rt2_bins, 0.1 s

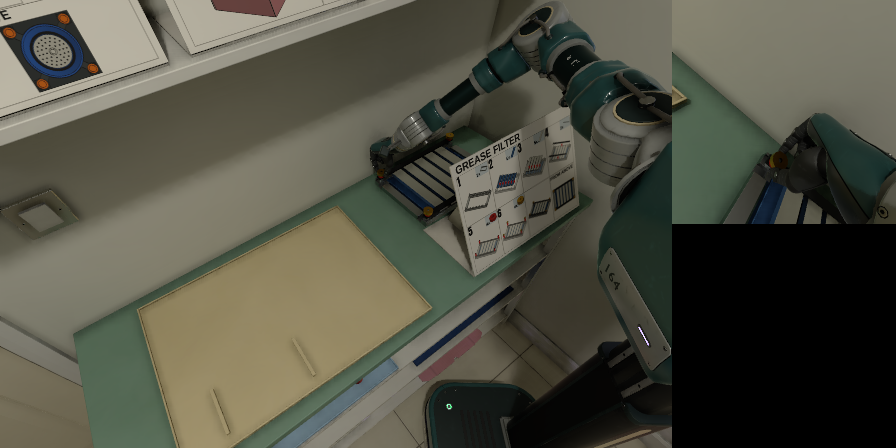R 363 -622 908, 0 0 -100, 70 -72 0, 10, tips 15 29 125, 16 63 126, 7 45 69, -10 42 63, -21 40 56. Base. Camera 416 225 1649, 8 -65 -76, -100 -4 -7

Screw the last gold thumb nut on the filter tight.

0 128 128 128 128 128 128 214 128 126 128 128 130 128 128 128 128 128 128 128 128 128 128 128 128 128
